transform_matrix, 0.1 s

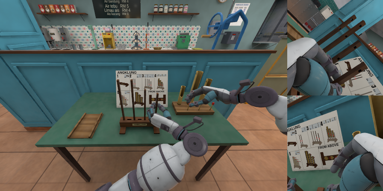R 692 -260 198, -1 81 -58, 100 0 0, 26, tips 21 35 153, 30 82 154, 6 81 154. L 688 -73 170, 100 6 -3, 6 -100 -3, 5, tips 22 -45 153, 30 -71 154, 6 -70 154. Base. Head 0 33. Camera 265 0 517, 84 0 -55, 0 -100 0
right matrix: 0.001 1.000 -0.006 0.692 0.585 0.004 0.811 -0.260 0.811 -0.004 -0.585 0.198; gripper: 0.026; thumb: 0.021 0.035 0.153; index: 0.030 0.082 0.154; middle: 0.006 0.081 0.154
left matrix: 0.028 0.057 0.998 0.688 -0.031 -0.998 0.058 -0.073 0.999 -0.033 -0.026 0.170; gripper: 0.005; thumb: 0.022 -0.045 0.153; index: 0.030 -0.071 0.154; middle: 0.006 -0.070 0.154
base: 0.000 0.000 0.000
head: 0.001 0.578

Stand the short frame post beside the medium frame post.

right thumb: 0.022 0.035 0.153
left matrix: 0.027 0.057 0.998 0.688 -0.031 -0.998 0.058 -0.073 0.999 -0.033 -0.026 0.165; gripper: 0.000; thumb: 0.023 -0.062 0.147; index: 0.029 -0.059 0.150; middle: 0.007 -0.064 0.152
